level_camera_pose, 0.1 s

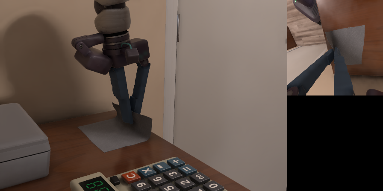R -34 277 749, 15 98 10, -82 17 -54, 1. Camera 313, 0 28 96, 100 0 0
R492569437515598510418517446001

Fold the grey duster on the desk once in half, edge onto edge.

R489568435519597513418523447000
